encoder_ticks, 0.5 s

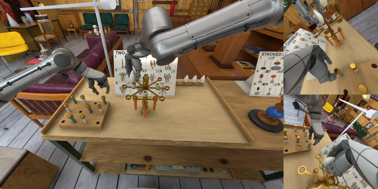R joints 119 48 -97 123 77 -47 71, 558 58 1064, -1 0 -100, 78 63 -1, 24, tips 15 29 134, 27 72 136, 7 67 135, -11 47 60. L joints 49 68 -34 116 101 -71 -22, 582 246 938, 0 0 -100, -26 97 0, 21, tips 14 -25 135, 16 -78 136, 7 -47 80, -11 -44 71. Torso joints 630. Base. Camera 138 5 1335, 74 3 -67, 4 -100 0
3399,2598,939,3445,2926,1508,2858,24,15,29,134,27,72,136,7,67,135,-11,47,60,2610,2825,1660,3365,3194,1236,1794,21,14,-25,135,16,-78,136,7,-47,80,-11,-44,71,630,0,0,2048

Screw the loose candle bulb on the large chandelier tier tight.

3509,2434,909,3392,3050,1162,3491,10,17,52,128,24,58,132,6,59,132,-11,47,60,2610,2824,1660,3365,3193,1236,1794,21,14,-25,135,16,-77,136,7,-47,79,-11,-44,71,630,0,0,2048
